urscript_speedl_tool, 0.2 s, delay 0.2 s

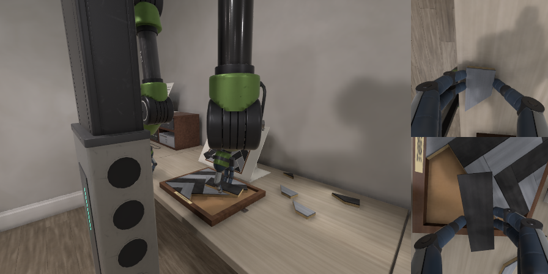R 69 348 705, 6 97 22, 53 -22 82, 43, tips 0 -30 145, 12 30 147, -12 30 147. L -329 415 984, -3 100 -2, 79 3 61, 43, tips 0 31 145, 12 -30 147, -12 -29 147. Base. Camera 1235, 0 21 98, 100 1 0

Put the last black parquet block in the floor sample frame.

speedl(in_tool([0.075, -0.028, 0.008, -0.22, 0.14, -0.61]), a=5) # right
rq_move(198) # right
set_thumb([0.000, 0.000, 0.000]) # right
set_index([0.000, 0.000, 0.000]) # right
set_middle([0.000, 0.000, 0.000]) # right
speedl(in_tool([0.000, -0.002, 0.000, 0.00, 0.00, 0.00]), a=5) # left
rq_move(198) # left
set_thumb([0.000, 0.000, 0.000]) # left
set_index([0.000, 0.000, 0.000]) # left
set_middle([0.000, 0.000, 0.000]) # left
set_base([0.000, 0.000, 0.00])
